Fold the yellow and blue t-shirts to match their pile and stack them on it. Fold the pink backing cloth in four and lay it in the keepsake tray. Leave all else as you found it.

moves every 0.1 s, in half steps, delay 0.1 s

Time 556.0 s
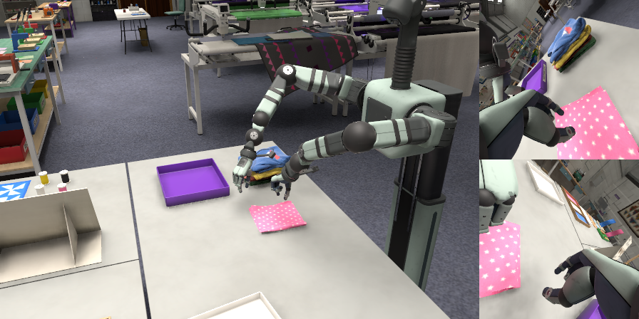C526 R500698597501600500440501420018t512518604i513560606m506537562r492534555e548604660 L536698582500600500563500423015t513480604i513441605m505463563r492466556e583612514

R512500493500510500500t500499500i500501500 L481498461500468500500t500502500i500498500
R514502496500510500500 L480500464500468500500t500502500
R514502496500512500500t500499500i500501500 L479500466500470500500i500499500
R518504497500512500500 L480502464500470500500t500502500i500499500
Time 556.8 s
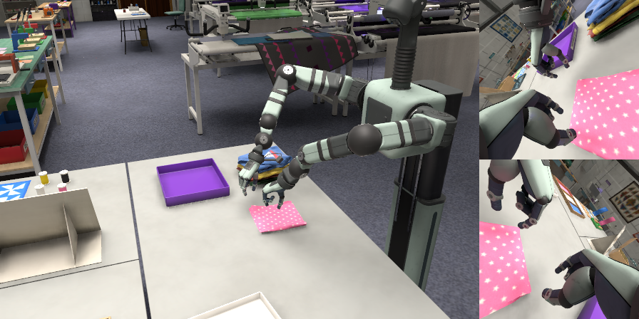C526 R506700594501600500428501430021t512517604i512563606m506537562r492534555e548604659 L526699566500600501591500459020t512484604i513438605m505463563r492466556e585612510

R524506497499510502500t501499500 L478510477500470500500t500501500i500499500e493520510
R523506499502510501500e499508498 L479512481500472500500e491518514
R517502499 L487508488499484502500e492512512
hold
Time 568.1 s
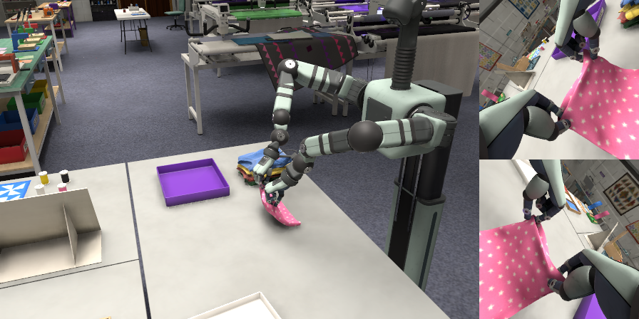C526 R519696595500600500422500437000t513533603i514545604m506538553r492536547e550599662 L527695562500600500599500483000t513467603i514454604m506463553r492464547e586610510

R502448494 L502450494
R500450494500498500500 L502452494500498500500
R496452493 L502454494
R495454490500498500500 L500456492500498500500
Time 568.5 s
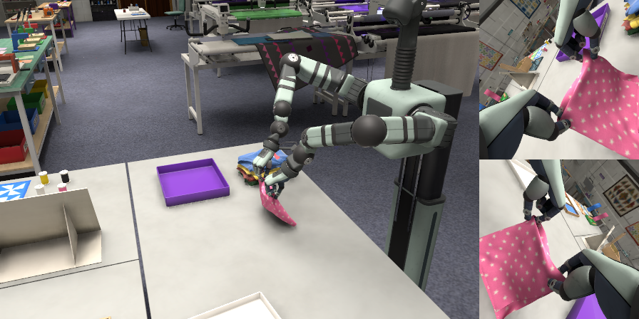C526 R519686594500600500423500436000t513533603i514545604m506538553r492536547e553593663 L527685561500600500599500484000t513467603i514454604m506463553r492464547e587604509

R495456488 L499458489500496500500
R493456488500498500500e505488497 L497458489
R491458487499498502500e504490499 L493458488499498502500
R488460486497498503500e504488493 L488458486501498504500
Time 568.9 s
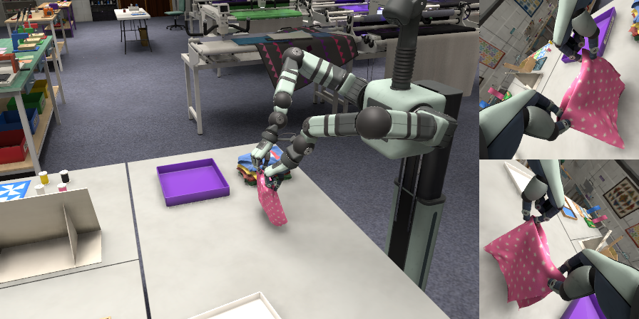C526 R517676592501600500424500435000t513533603i514545604m506538553r492536547e555588663 L526676559500600500599500486000t513467603i514454604m506463553r492464547e590598508

R483462480 L482462482501500504500
R474462475497500503500 L476462476501500504500
R468464474496500505500 L472466475501500504500
R465464472 L466466473501498504500e504502493
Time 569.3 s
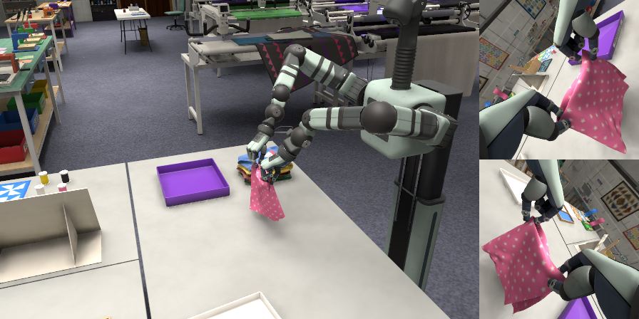C526 R512668588499600498424498435000t513533603i514545604m506538553r492536547e556585661 L522668555497600500599503487000t513467603i514454604m506463553r492464547e592595506

R459464471497500503500 L462466467501498504500
R456464468496500505500 L461468465501500504500
R454468465496500505500 L457466464500500506500
R456470466 L457468464500498506500
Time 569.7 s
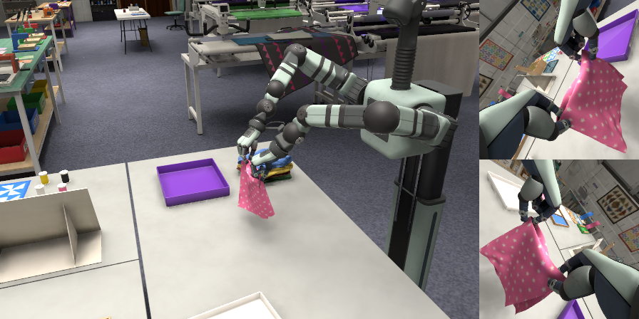C526 R503661581496600496425494435000t513533603i514545604m506538553r492536547e556584655 L513661548494600501599506488000t513467603i514454604m506463553r492464547e593594505

R475482480 L473480477
R494494494499500502500
hold
hold
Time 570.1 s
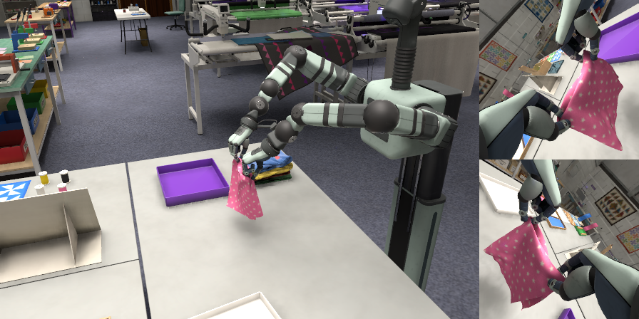C526 R496657576494600495425492435000t513533603i514545604m506538553r492536547e555584649 L507657543491600501599509488000t513467603i514454604m506463553r492464547e593594506

hold
R502498501
L501500498
R500500500 L500500500
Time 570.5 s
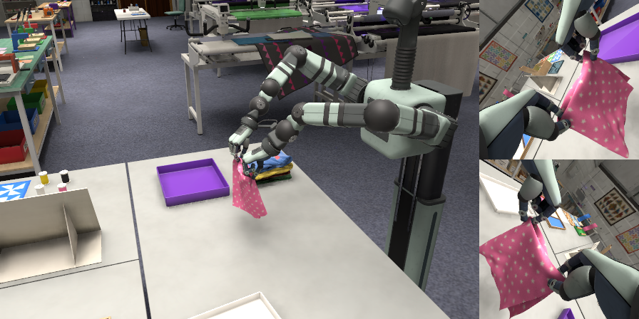C526 R497657576494600494425492435000t513533603i514545604m506538553r492536547e555584649 L507656543491600501599509488000t513467603i514454604m506463553r492464547e593594506

L502500501
hold
hold
R504498501
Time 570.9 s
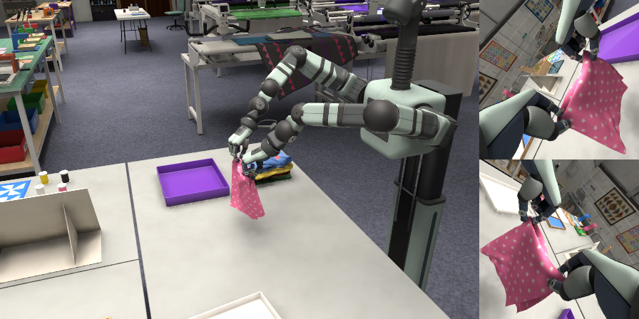C526 R496657576494600495425492435000t513533603i514545604m506538553r492536547e555584649 L506657543491600501599509488000t513467603i514455604m506463553r492464547e593594506

hold
hold
hold
hold
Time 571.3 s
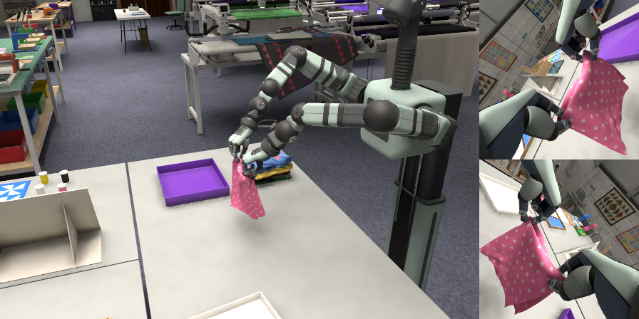C526 R496657576494600495425492435000t513533603i514545604m506538553r492536547e555584649 L507657543491600501599509488000t513467603i514455604m506463553r492464547e593594506

B501496500
B503489500
B506480500
B508471500
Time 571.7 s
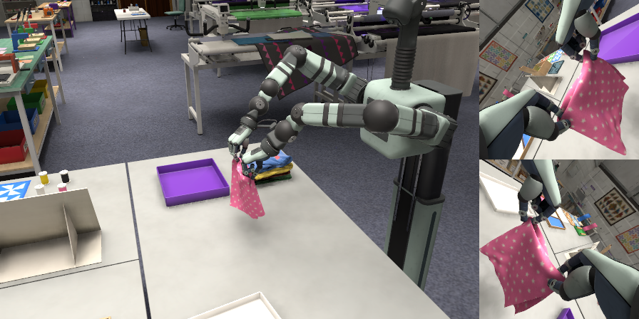C526 R496657577494600495425492435000t513533603i514545604m506538553r492536547e554584651 L506657544491600501599509489000t513467603i514455604m506463553r492464547e592594508

B510463500
B513457501
B515451501
B516445500
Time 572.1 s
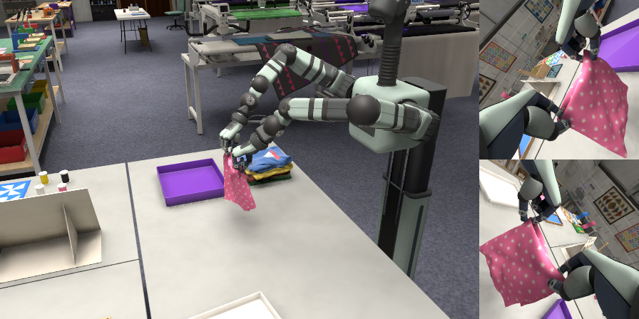C526 R487657591494600495425492435000t513533603i514545604m506538553r492536547e545584665 L497657558491600501599509489000t513467603i514455604m506463553r492464547e583594521

B516441500
B517438501
B518436501
B519435501
